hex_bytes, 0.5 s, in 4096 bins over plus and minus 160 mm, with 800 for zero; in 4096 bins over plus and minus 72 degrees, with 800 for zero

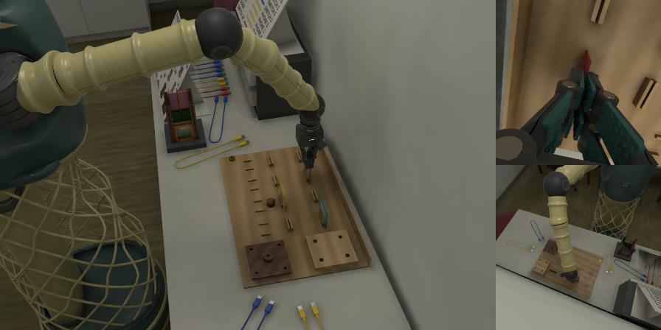R 151 1160 1209, 0 100 0, -99 0 -16, 2. Base. Camera 2068, -3 70 72, 100 5 0

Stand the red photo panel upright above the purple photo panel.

80A8106B5800800800FFF800800800
